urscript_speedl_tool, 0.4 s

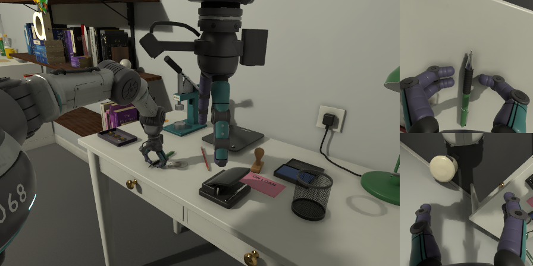R 17 104 257, 0 100 0, -7 0 100, 83, tips 0 -50 96, 8 49 97, -8 49 97. L -134 443 792, 0 100 0, -85 0 52, 25, tips 0 19 84, 8 -18 85, -8 -18 85. Camera 441, 1 38 93, 100 -3 0

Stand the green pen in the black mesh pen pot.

speedl(in_tool([0.000, 0.000, 0.000, 0.00, 0.00, 0.00]), a=5) # right
rq_move(0) # right
set_thumb([0.000, 0.000, 0.000]) # right
set_index([0.000, 0.000, 0.000]) # right
set_middle([0.000, 0.000, 0.000]) # right
speedl(in_tool([-0.003, -0.001, 0.001, 0.00, 0.00, 0.00]), a=5) # left
rq_move(216) # left
set_thumb([0.000, -0.013, 0.000]) # left
set_index([0.000, 0.018, 0.001]) # left
set_middle([0.000, 0.018, 0.001]) # left
